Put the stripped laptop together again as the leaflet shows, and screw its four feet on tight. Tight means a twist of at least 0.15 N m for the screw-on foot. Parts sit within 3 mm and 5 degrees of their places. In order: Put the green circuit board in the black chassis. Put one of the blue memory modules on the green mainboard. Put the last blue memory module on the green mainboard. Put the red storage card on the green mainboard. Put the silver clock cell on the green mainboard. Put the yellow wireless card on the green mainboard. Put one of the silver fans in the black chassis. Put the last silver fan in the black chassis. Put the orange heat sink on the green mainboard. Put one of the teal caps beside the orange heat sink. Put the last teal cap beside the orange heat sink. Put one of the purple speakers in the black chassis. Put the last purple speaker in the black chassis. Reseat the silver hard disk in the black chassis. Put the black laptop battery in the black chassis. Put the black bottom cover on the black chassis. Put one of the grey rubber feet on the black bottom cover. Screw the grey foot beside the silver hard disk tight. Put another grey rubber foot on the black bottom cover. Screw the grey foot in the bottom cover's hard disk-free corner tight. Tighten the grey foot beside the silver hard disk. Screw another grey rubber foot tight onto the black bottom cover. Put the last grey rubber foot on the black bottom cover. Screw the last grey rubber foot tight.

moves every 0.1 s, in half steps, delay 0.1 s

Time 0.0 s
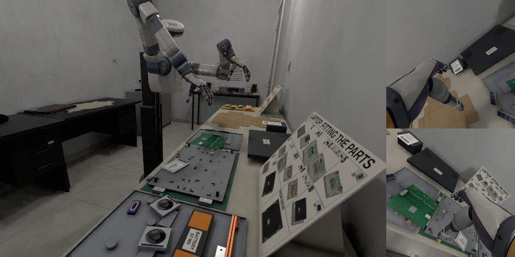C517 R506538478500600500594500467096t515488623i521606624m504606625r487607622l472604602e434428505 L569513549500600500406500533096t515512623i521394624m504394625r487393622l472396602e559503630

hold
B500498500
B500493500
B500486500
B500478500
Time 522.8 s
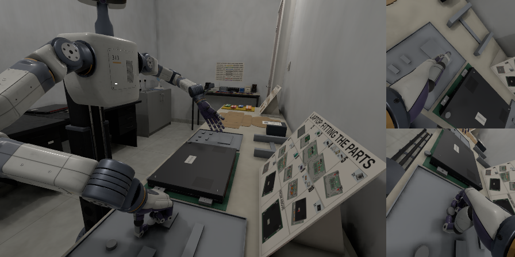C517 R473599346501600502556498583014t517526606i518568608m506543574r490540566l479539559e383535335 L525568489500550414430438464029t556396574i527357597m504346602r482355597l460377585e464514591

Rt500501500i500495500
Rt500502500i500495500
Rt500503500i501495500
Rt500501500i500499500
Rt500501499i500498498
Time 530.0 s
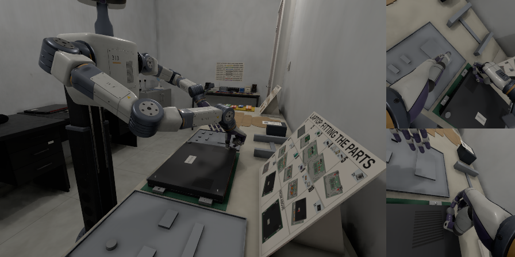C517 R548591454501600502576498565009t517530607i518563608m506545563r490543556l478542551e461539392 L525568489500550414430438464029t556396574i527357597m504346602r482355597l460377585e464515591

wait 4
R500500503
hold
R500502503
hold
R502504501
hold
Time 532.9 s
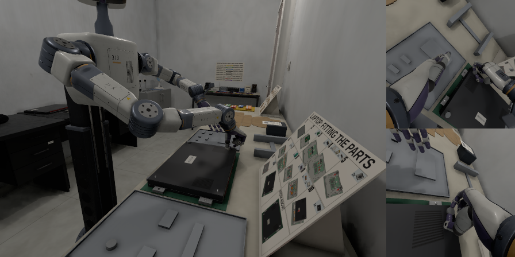C517 R548591454502600502576498565009t518530606i518563608m506545564r490543556l478542551e461539392 L525568489500550414430438464029t556396574i527357597m504346602r482355597l460377585e464514591

Rt497498500i504504500r500499502
Rt492499500i508501500m500500502r500499502l501499502
Rt488502500i511497500m500500502r500500502
Rt489503500i509496500
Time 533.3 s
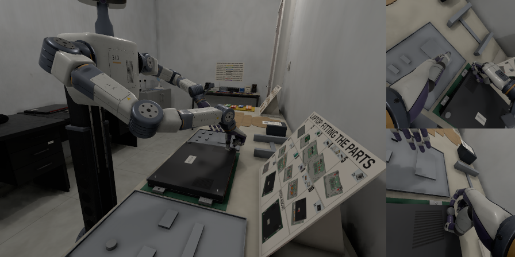C517 R548591454501600502576498565012t510528606i526566608m506545567r490542559l478540553e461539392 L525568489500550414430438464029t556396574i527357597m504346602r482355597l460377585e464514591

Rt495504500i504495500r500500501l500500501
Rt501507499i498493498m500500501r500500501
Rt506509498i495491497l500500501
Rt507507499i495493498r500500501
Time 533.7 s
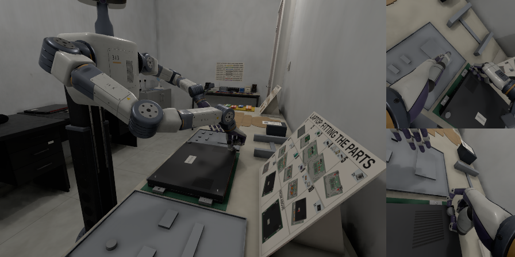C517 R548591454501600502576498565003t506533606i528559607m506545568r490542560l478540555e461539392 L525568489500550414430438464029t556396574i527357597m504346602r482355597l460377585e464514591

Rm500500501
R500500503t507505498
Rt507505497i496495497
Rt508505497i495496497
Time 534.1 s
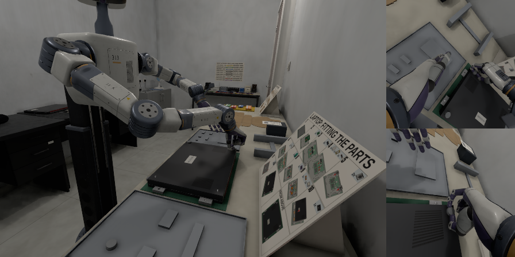C517 R548591454502600502576498565005t508533608i527560609m506545569r490542561l478540555e461539392 L525568489500550414430438464029t556396574i527357597m504346602r482355597l460377585e464514591

Rt508505497i494495497l501500501
Rt508505496i495494496r500500501
Rt507505496i496493496
Rt506506496
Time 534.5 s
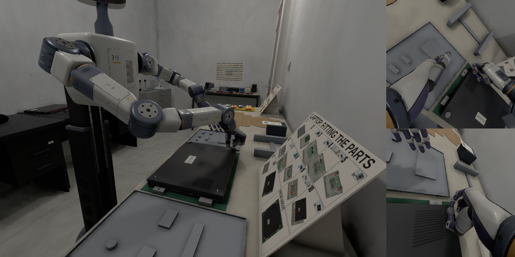C517 R547591454502600502576498565008t515531607i520563609m506545569r490542562l479540556e461539392 L524568489500550414430438464029t556396574i527357597m504346602r482355597l460377585e464514591

Rt502499499i498499499
Rt501498499i499502499m500500501
Rt501497499i500504499
Rt499498499i502503499
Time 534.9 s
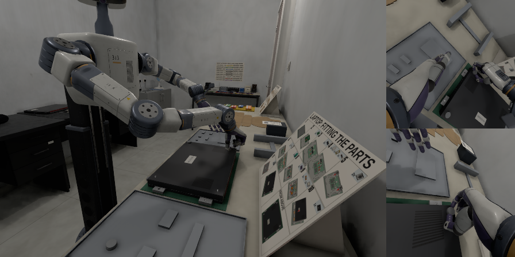C517 R548591454501600502576498565012t517528607i518565608m506545570r490542562l479540556e461539392 L525568489500550414430438464029t556396574i527357597m504346602r482355597l460377585e464515591

Rt494499500i506501500
Rt490501500i510498500
Rt489503500i511496500
Rt492504500i506495500
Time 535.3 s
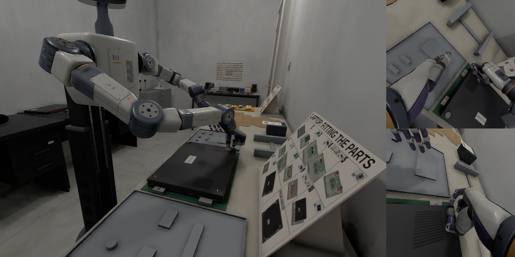C517 R548591454501600502576498565011t507528607i528565608m506545570r490542562l479540556e461539392 L525568489500550414430438464029t556396574i527357597m504346602r482355597l460377585e464514591

Rt499506499i501494499
Rt504508499i496492498
Rt506509498i495492498
Rt506506499
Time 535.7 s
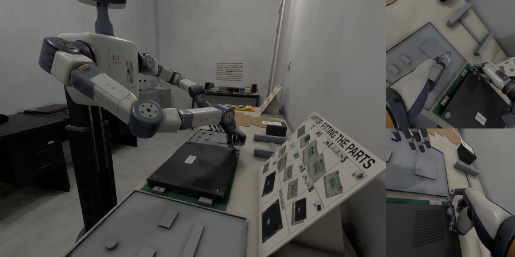C517 R548591454502600502576498565003t506533607i528558608m506545570r490542562l479540556e461539392 L525568489500550414430438464029t556396574i527357597m504346602r482355597l460377585e464514591

Rt506505498i496496498
Rt508505497i496496497
Rt508505497i495496497
Rt508505497i495496497
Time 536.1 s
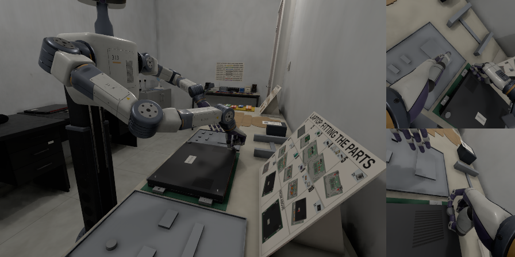C517 R548591454502600502576498565005t509532608i526561609m506545570r490542562l479540556e461539392 L524568489500550414430438464029t556396574i527357597m504346602r482355597l460377585e464514591

Rt508505497i495495497
Rt508505496i496494496
Ri496493496
Rt505506497i498493497
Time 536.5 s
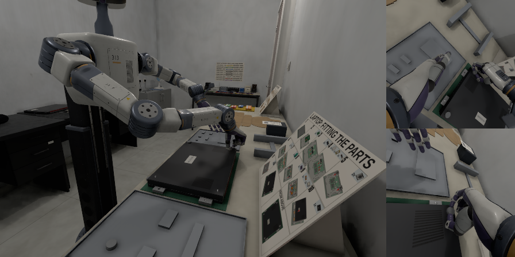C517 R548591454502600502576498565008t516531608i519563609m506545570r490542562l479540556e461539392 L524568489500550414430438464029t556396574i527357597m504346602r482355597l460377585e464514591

Rt502498499i499501499
Rt501497499i500504500
Rt500497499i501504500
Rt496499499i504502500
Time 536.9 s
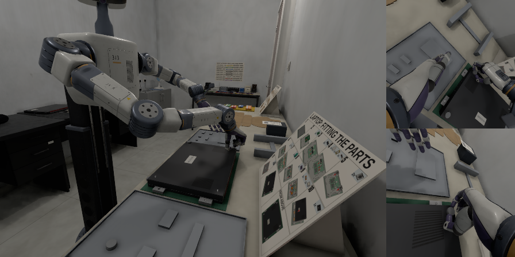C517 R548591454501600502576498565013t517528607i518566608m506545570r490542562l479540556e461539392 L525568489500550414430438464029t556396574i527357597m504346602r482355597l460377585e464515591

Rt491501500i508499500
Rt488502500i511496500
Rt490504500i508495500
Rt496505500i503495499
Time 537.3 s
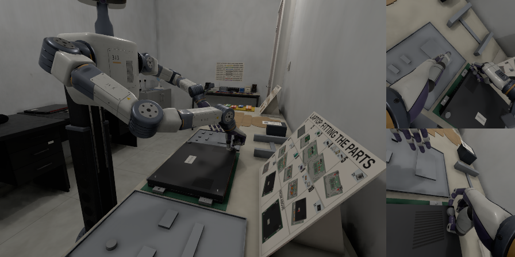C517 R548591454501600502576498565010t505529606i530563608m506545570r490542562l479540556e461539392 L525568489500550414430438464029t556396574i527357597m504346602r482355597l460377585e464514591

Rt503507499i498493498
Rt506509498i495492497
Rt507507499
hold
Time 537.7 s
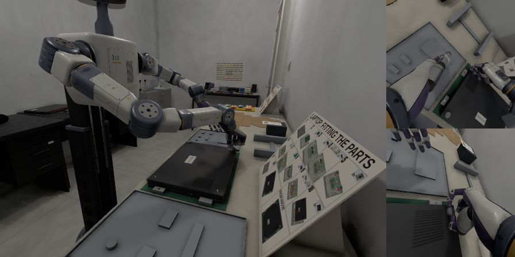C517 R548591454502600502576498565003t506533607i528558608m506545570r490542562l479540556e461539392 L525568489500550414430438464029t556396574i527357597m504346602r482355597l460377585e464514591

Rt507505498i496496498
Rt507505497i495496497
Rt508505497i495496497
Rt508505496i495495497
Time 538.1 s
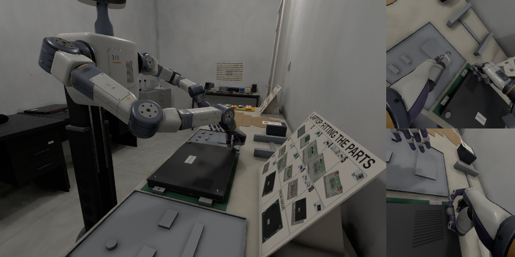C517 R547591454502600502576498565006t510532608i525561609m506545570r490542562l479540556e461539392 L524568489500550414430438464029t556396574i527357597m504346602r482355597l460377585e464514591

Rt508505496i495494497
Rt507505496
Ri497493497
Rt502499499i498500499
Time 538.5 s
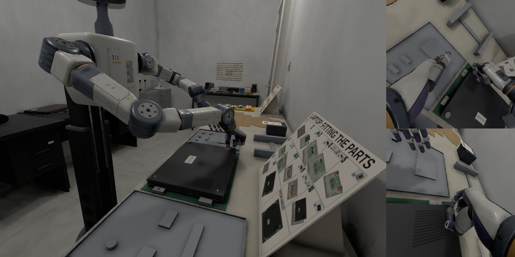C517 R548591454502600502576498565008t516531607i519563609m506545570r490542562l479540556e461539392 L524568489500550414430438464029t556396574i527357597m504346602r482355597l460377585e464514591

Rt501498499i499503499
Rt501497499i500504499
Rt498498499i502503500
Rt493500500i507501500
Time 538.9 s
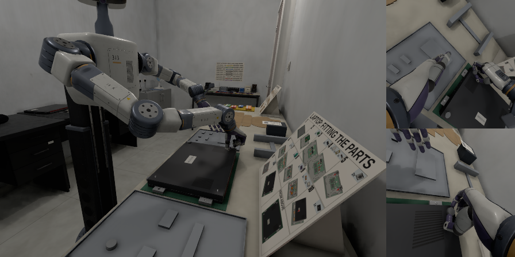C517 R548591454501600502576498565013t517527606i518567608m506545570r490542562l479540556e461539392 L525568489500550414430438464029t556396574i527357597m504346602r482355597l460377585e464515591

Rt489502500i511497500
Rt489503500i510496500
Rt494504500i505495500
Rt500506499i499493499
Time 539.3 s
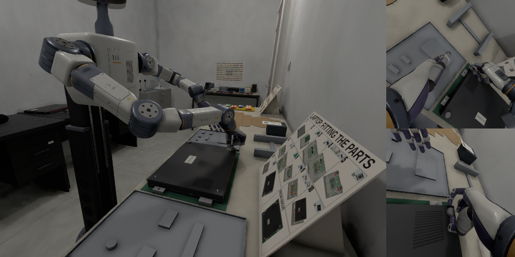C517 R548591454501600502576498565009t505530607i530563608m506545570r490542562l479540556e461539392 L525568489500550414430438464029t556396574i527357597m504346602r482355597l460377585e464514591

Rt505508499i496491498
Rt506509498i495492497
Rt506506498i496495498
Rt507505498i496496498
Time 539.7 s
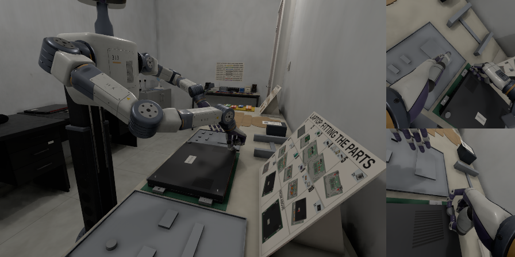C517 R548591454502600502576498565004t506533607i528558608m506545570r490542562l479540556e461539392 L525568489500550414430438464029t556396574i527357597m504346602r482355597l460377585e464514591

Ri496496497
Rt508505497i496496497
Rt508505497i495495497
Rt509505496i495495496
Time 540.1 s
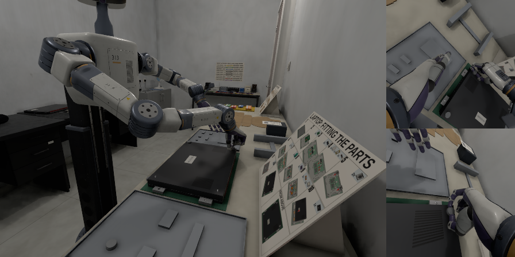C517 R548591454502600502576498565006t511532608i524562609m506545570r490542562l479540556e461539392 L524568489500550414430438464029t556396574i527357597m504346602r482355597l460377585e464514591

Ri495494496
Rt506505496
hold
Rt502498499i499501499
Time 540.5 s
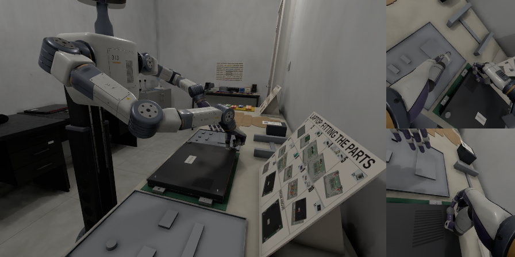C517 R548591454502600502576498565009t516530607i518563609m506545570r490542562l479540556e461539392 L525568489500550414430438464029t556396574i527357597m504346602r482355597l460377585e464514591

Rt501497499i499504500
R500502503t500497499i501504500
Rt495499500i505502500
Rt490501500i509499500
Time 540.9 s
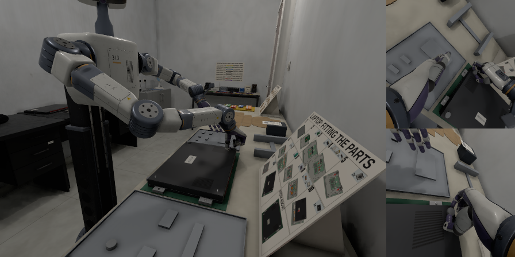C517 R548591454501600502576498565014t516527606i520567608m506545570r490542562l479540556e461539392 L525568489500550414430438464029t556396574i527357597m504346602r482355597l460377585e464515591

Rt488503500i511496500
Rt491504500i507495500
Rt498505500i502494499
Rt504507499i497492498
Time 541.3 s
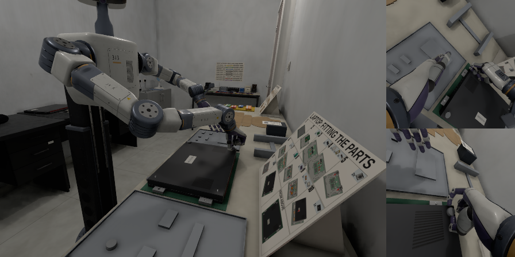C517 R548591454501600502576498565007t504531607i530561608m506545570r490542562l479540556e461539392 L525568489500550414430438464029t556396574i527357597m504346602r482355597l460377585e464514591

Rt506509498i495491497
Rt506507498i496494498
Rt506506498i496496498
Rt507505498
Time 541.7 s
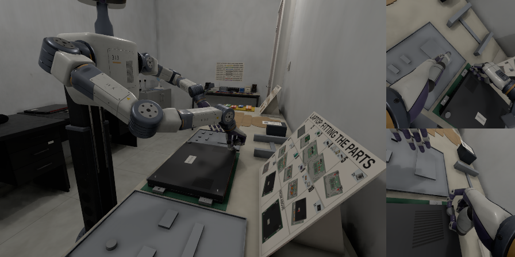C517 R548591454502600502576498565004t506533607i527558608m506545570r490542562l479540556e461539392 L525568489500550414430438464029t556396574i527357597m504346602r482355597l460377585e464514591

Rt508505497i496496497
Rt508505497i495496497
Rt508505497i494495497
Rt508505496
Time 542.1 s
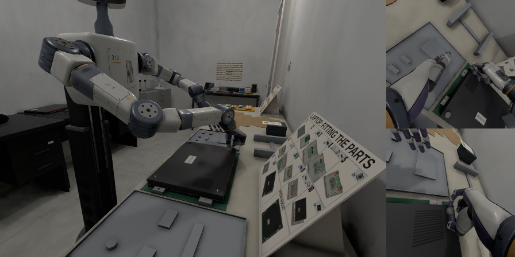C517 R547591454502600502576498565007t512532608i523562609m506545570r490542562l479540556e461539392 L524568489500550414430438464029t556396574i527357597m504346602r482355597l460377585e464514591

Rt507505496i496493496
Rt506506496
Rt502499499i498500499
Rt501497499i500503499
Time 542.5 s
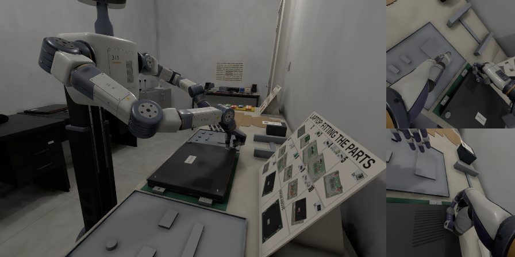C517 R548591454502600502576498565009t517530607i518563609m506545570r490542562l479540556e461539392 L525568489500550414430438464029t556396574i527357597m504346602r482355597l460377585e464514591

Rt500497499i500504500
Rt497498499i503503500
Rt492500500i508500500
Rt488502500i511497500
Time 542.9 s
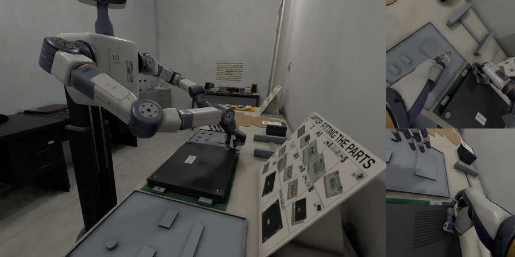C517 R548591454501600502576498565014t514527606i521567608m506545570r490542562l479540556e461539392 L525568489500550414430438464029t556396574i527357597m504346602r482355597l460377585e464515591

Rt489503500i509496500
Rt495505500i504495500
Rt502507499i499493498
Rt506509498i496491497
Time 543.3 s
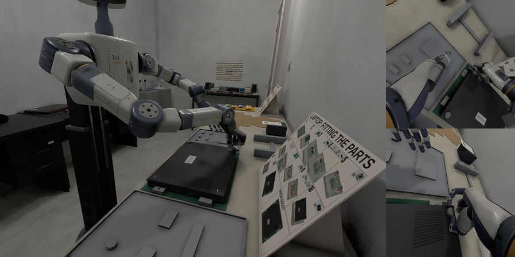C517 R548591454501600502576498565006t505532607i529560608m506545570r490542562l479540556e461539392 L525568489500550414430438464029t556396574i527357597m504346602r482355597l460377585e464514591

Rt507507499i495493498
hold
Rt507505498
Rt507505497i496496497
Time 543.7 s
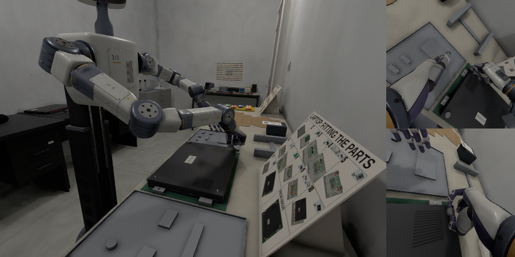C517 R548591454502600502576498565004t507533608i527559609m506545570r490542562l479540556e461539392 L525568489500550414430438464029t556396574i527357597m504346602r482355597l460377585e464514591

Rt508505497i495496497
Rt508505497
Rt508505496i495495496
Rt507505496i496494496
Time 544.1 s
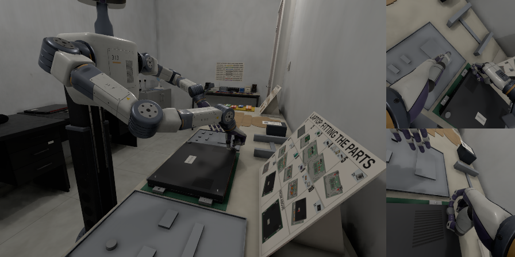C517 R548591454502600502576498565007t513532608i522562609m506545570r490542562l479540556e461539392 L524568489500550414430438464029t556396574i527357597m504346602r482355597l460377585e464514591

Rt506506496
Rt503499499i498499499
Rt502498499i499502500
Rt502497499i499504500
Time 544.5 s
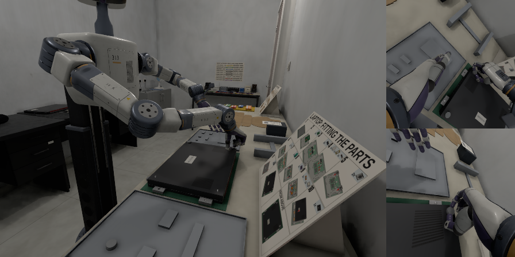C517 R548591454502600502576498565010t517529607i518564608m506545570r490542562l479540556e461539392 L525568489500550414430438464029t556396574i527357597m504346602r482355597l460377585e464515591

Rt499498499i501503500
Rt494499500i506501500
Rt489501500i510498500
Rt488503500i511496500
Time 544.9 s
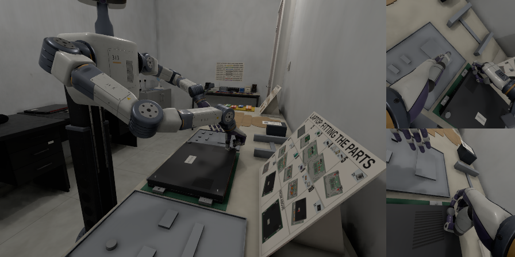C517 R548591454501600502576498565013t511528607i524566609m506545570r490542562l479540556e461539392 L525568489500550414430438464029t556396574i527357597m504346602r482355597l460377585e464514591

Rt493504500i506495500
Rt499506500i500494499
Rt505508499i496492498
Rt506509498i495492497
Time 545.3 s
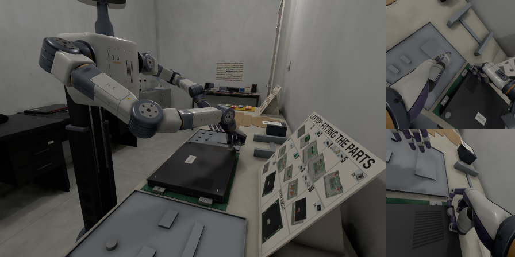C517 R548591454501600502576498565004t505533607i528559608m506545570r490542562l479540556e461539392 L525568489500550414430438464029t556396574i527357597m504346602r482355597l460377585e464514591

Rt506506498
Rt506505498
Rt507505497i496496497
Rt508505497i495496497
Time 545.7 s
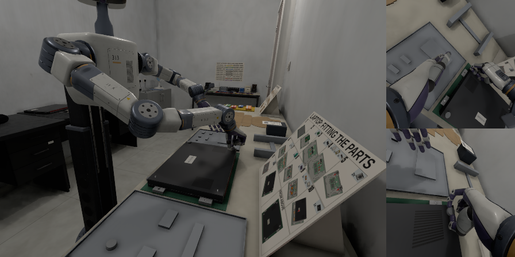C517 R548591454502600502576498565004t507533607i527559608m506545570r490542562l479540556e461539392 L525568489500550414430438464029t556396574i527357597m504346602r482355597l460377585e464514591

Rt508505497i494496497
Rt509505497
Rt508505496i496494496
Ri497493496
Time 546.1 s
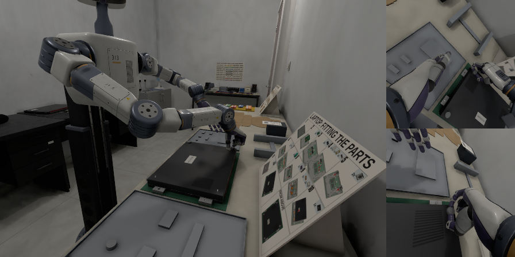C517 R548591454502600502576498565008t515531608i521563609m506545570r490542562l479540556e461539392 L524568489500550414430438464029t556396574i527357597m504346602r482355597l460377585e464514591

Rt505506496
Rt501498499i498501499
R500502503t501497499i499504499
Rt500497499i500504500
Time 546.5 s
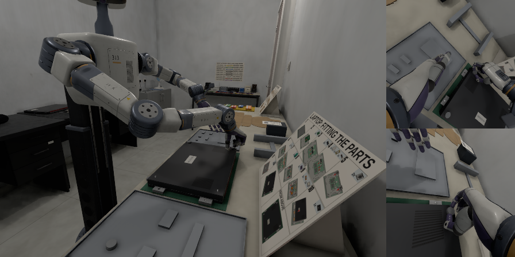C517 R548591454502600502576498565011t517529607i518564608m506545570r490542562l479540556e461539392 L525568489500550414430438464029t556396574i527357597m504346602r482355597l460377585e464515591

Rt496499499i504502500
Rt491501500i509499500
Rt488502500i511496500
Rt491503500i508495500
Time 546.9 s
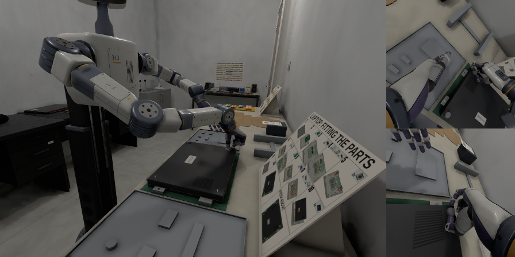C517 R548591454501600502576498565012t509528606i527565608m506545570r490542562l479540556e461539392 L525568489500550414430438464029t556396574i527357597m504346602r482355597l460377585e464514591

Rt497505500i503495500
Rt503507499i498493498
Rt505509498i495492497
Rt506507499
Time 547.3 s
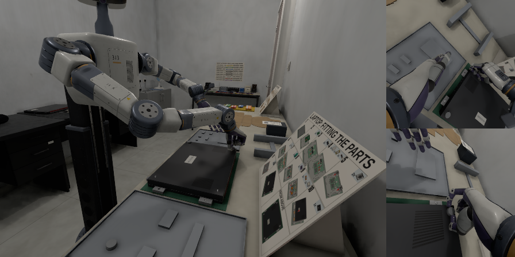C517 R548591454501600502576498565004t506533606i528558607m506545570r490542562l479540556e461539392 L525568489500550414430438464029t556396574i527357597m504346602r482355597l460377585e464514591

Ri496495498
Rt507505498
Rt507505497i495496497
Rt508505497i495496497
